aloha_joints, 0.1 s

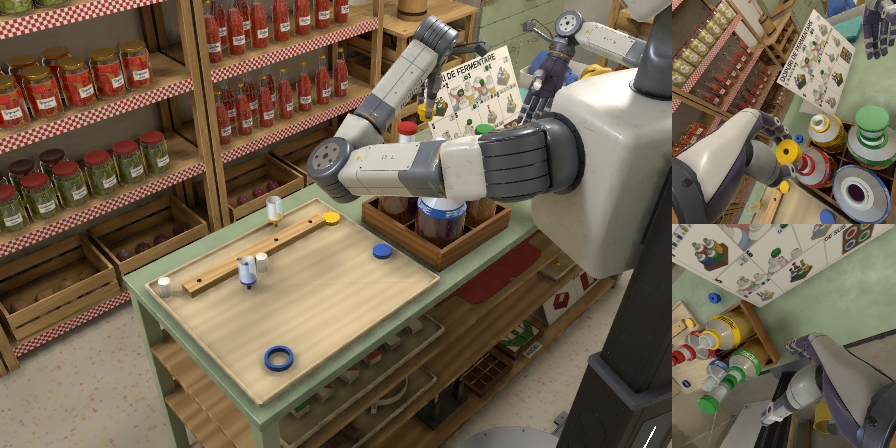R joints 72 41 -66 61 -73 98 -115, 576 -223 269, -58 75 -34, 37 -13 -92, 96, tips 15 -12 123, 21 106 124, 4 106 125, -13 107 122, -28 104 102. L joints 61 31 -46 115 50 -97 40, 540 95 339, -1 -1 -100, -94 34 1, 32, tips 15 -22 124, 24 -68 126, 6 -69 125, -10 -43 55, -22 -42 51. Torso joints 768. Base. Camera -549 753 963, 74 -30 -61, -37 -93 0
[1.071, 0.548, -0.798, 2.004, 0.870, -1.700, 0.696, 0.33, 0.015, -0.022, 0.124, 0.024, -0.068, 0.126, 0.006, -0.069, 0.125, -0.010, -0.043, 0.055, -0.022, -0.042, 0.051, 1.257, 0.722, -1.150, 1.067, -1.273, 1.709, -2.009, 1.00, 0.015, -0.012, 0.123, 0.021, 0.106, 0.124, 0.004, 0.106, 0.125, -0.013, 0.107, 0.122, -0.028, 0.104, 0.102, 0.768, 0.000, 0.000, 0.000]

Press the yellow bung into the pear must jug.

[1.114, 0.425, -0.859, 1.870, 0.802, -1.670, 0.696, 0.18, 0.020, -0.062, 0.108, 0.021, -0.046, 0.118, 0.006, -0.051, 0.117, -0.010, -0.043, 0.056, -0.022, -0.042, 0.051, 1.257, 0.722, -1.150, 1.068, -1.272, 1.709, -2.009, 1.00, 0.015, -0.012, 0.123, 0.021, 0.106, 0.124, 0.004, 0.106, 0.125, -0.013, 0.107, 0.122, -0.028, 0.104, 0.102, 0.768, 0.000, 0.000, 0.000]
